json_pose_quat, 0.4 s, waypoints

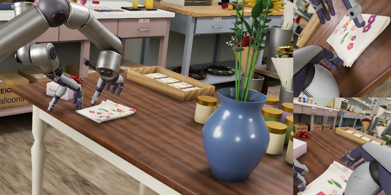R 583 12 79, -12 43 -90, 76 62 20, 106, tips 16 -13 135, 28 115 137, 5 116 138, -18 116 134. L 458 71 18, -8 19 -98, -96 -27 2, 106, tips 16 12 136, 28 -114 137, 5 -115 138, -18 -116 134. Camera -39 -1638 626, 42 86 -29, 91 -41 10
{"right": {"position": [0.583, 0.012, 0.079], "rotation": [0.144, -0.399, -0.888, -0.175], "gripper": 0.106, "thumb": [0.016, -0.013, 0.135], "index": [0.028, 0.115, 0.137], "middle": [0.005, 0.116, 0.138], "ring": [-0.018, 0.116, 0.134]}, "left": {"position": [0.458, 0.071, 0.018], "rotation": [0.052, -0.793, 0.601, 0.088], "gripper": 0.106, "thumb": [0.016, 0.012, 0.136], "index": [0.028, -0.114, 0.137], "middle": [0.005, -0.115, 0.138], "ring": [-0.018, -0.116, 0.134]}}

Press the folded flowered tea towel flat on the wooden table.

{"right": {"position": [0.581, 0.032, 0.043], "rotation": [0.150, -0.392, -0.889, -0.184], "thumb": [0.017, -0.013, 0.135]}, "left": {"position": [0.458, 0.071, 0.016], "rotation": [0.049, -0.792, 0.602, 0.091], "thumb": [0.016, 0.013, 0.136], "index": [0.027, -0.106, 0.140]}}
